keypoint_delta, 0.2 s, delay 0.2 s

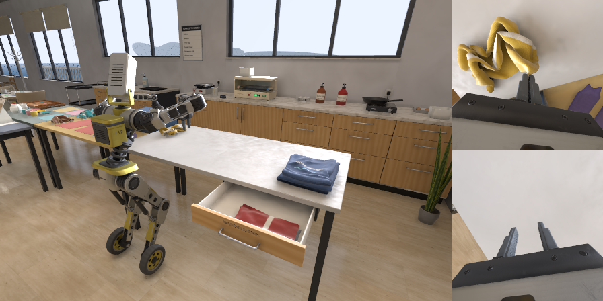R -282 463 1601, 3 100 8, 48 -9 87, 42. L -577 510 1950, 14 99 1, -90 13 -41, 2. Base. Camera 1448, 0 37 93, 100 -1 0

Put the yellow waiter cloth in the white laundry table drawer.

R500500500 L500496500504499502496501498 B500500500
